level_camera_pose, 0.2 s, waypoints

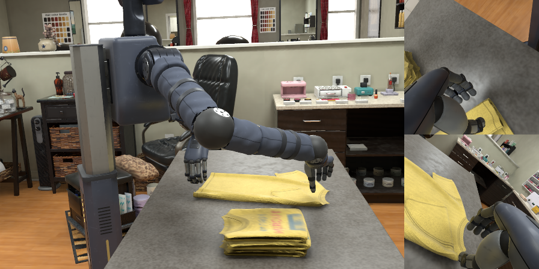R 324 459 1259, 12 95 30, 33 -32 89, 39, tips 15 20 124, 21 74 125, 4 74 125, -13 74 122, -28 77 109. L -41 459 1380, 11 95 31, 31 -32 89, 39, tips 15 -19 124, 21 -74 125, 4 -74 125, -12 -75 122, -28 -76 109. Base. Camera 543, -1 23 97, 100 4 0
R581615565512595530533468589039t500500500i500500500m500500500r500500500l500500500 L490615595511595531531468589039t500500500i500500500m500500500r500500500l500500500 B500500500

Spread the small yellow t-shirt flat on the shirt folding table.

R582611568509597523534475591039i500501500m500501500 L491611598508597523532475592039
